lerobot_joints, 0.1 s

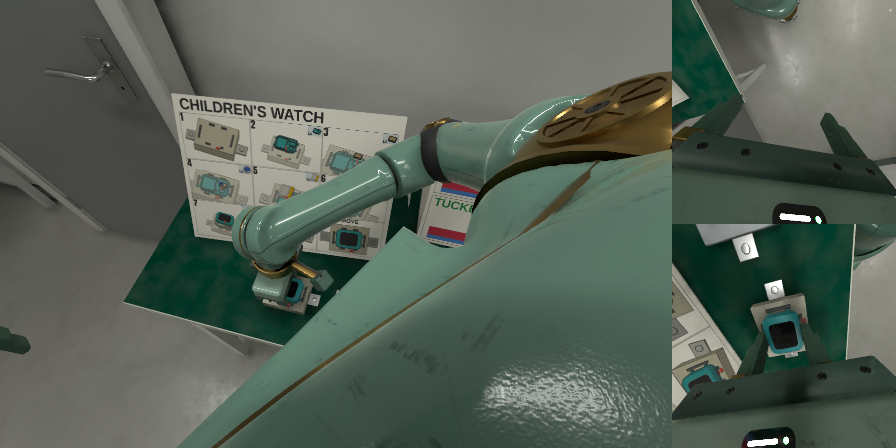R joints 41 37 -77 115 78 -106 78, 309 -136 39, 0 0 -100, -50 87 0, 46. L joints 51 40 -43 116 133 -157 124, 411 221 237, 0 0 -100, 0 100 0, 110. Torso joints 407. Base. Camera 90 -49 629, 36 -37 -85, -72 -70 0
{"right_j1.pos": 40.9, "right_j2.pos": 37.2, "right_j3.pos": -77.3, "right_j4.pos": 115.3, "right_j5.pos": 77.5, "right_j6.pos": -106.4, "right_j7.pos": 77.7, "right_grip.pos": 42, "left_j1.pos": 50.8, "left_j2.pos": 39.9, "left_j3.pos": -42.9, "left_j4.pos": 115.9, "left_j5.pos": 133.3, "left_j6.pos": -156.9, "left_j7.pos": 124.4, "left_grip.pos": 100, "t1.pos": 407.1, "forward.pos": 0.0, "left.pos": 0.0, "turn_left.pos": 0.0}

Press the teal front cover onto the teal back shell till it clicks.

{"right_j1.pos": 40.9, "right_j2.pos": 37.2, "right_j3.pos": -77.3, "right_j4.pos": 115.4, "right_j5.pos": 77.4, "right_j6.pos": -106.3, "right_j7.pos": 77.8, "right_grip.pos": 33, "left_j1.pos": 50.8, "left_j2.pos": 40.0, "left_j3.pos": -43.0, "left_j4.pos": 116.0, "left_j5.pos": 133.4, "left_j6.pos": -156.8, "left_j7.pos": 124.4, "left_grip.pos": 100, "t1.pos": 406.9, "forward.pos": 0.0, "left.pos": -0.2, "turn_left.pos": 0.0}
